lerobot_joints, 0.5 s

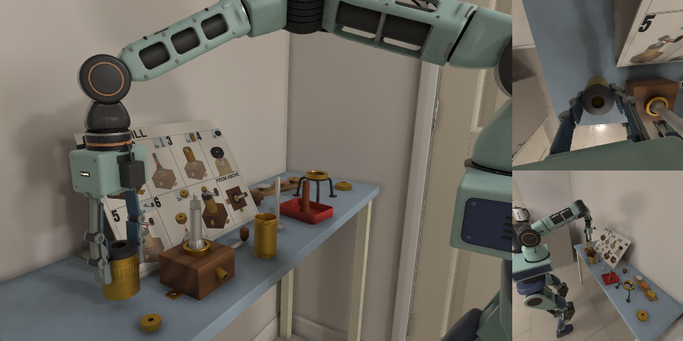R joints -4 68 52 74 -55 63 -127, 542 326 84, 0 0 -100, 17 -99 0, 57. Torso joints 393. Base. Camera 72 635 357, 54 -81 -23, -83 -56 1
{"j1.pos": -4.2, "j2.pos": 68.1, "j3.pos": 52.3, "j4.pos": 74.3, "j5.pos": -54.9, "j6.pos": 63.4, "j7.pos": -127.4, "grip.pos": 41, "t1.pos": 393.5, "forward.pos": 0.0, "left.pos": 0.0, "turn_left.pos": 0.0}

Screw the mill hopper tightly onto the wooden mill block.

{"j1.pos": 4.7, "j2.pos": 58.4, "j3.pos": 61.4, "j4.pos": 81.5, "j5.pos": -52.2, "j6.pos": 71.1, "j7.pos": -141.9, "grip.pos": 35, "t1.pos": 394.3, "forward.pos": -0.1, "left.pos": -0.2, "turn_left.pos": 0.0}
